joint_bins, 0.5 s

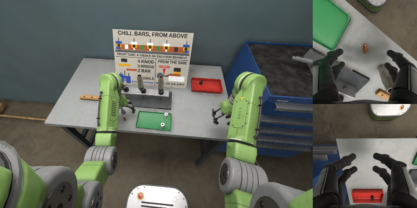R joints 13 -23 89 45 124 142 21, 473 -287 884, 0 0 -100, -1 100 0, 40, tips 18 -28 147, 18 28 147, -18 28 146, -18 -28 146. L joints 5 2 35 76 120 148 58, 509 236 805, -1 0 -100, -55 83 0, 105, tips 18 60 146, 18 -60 147, -18 -61 147, -18 61 147. Torso joints 669. Base. Head 5 55. Camera 105 6 1505, 57 5 -82, 9 -100 0

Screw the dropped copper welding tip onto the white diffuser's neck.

128 128 128 128 128 128 128 81 128 128 128 128 128 128 128 128 128 128 128 128 128 132 114 132 141 112 142 145 128 120 128 128 144 122 128 142 123 128 112 123 128 128 128 128 128 128
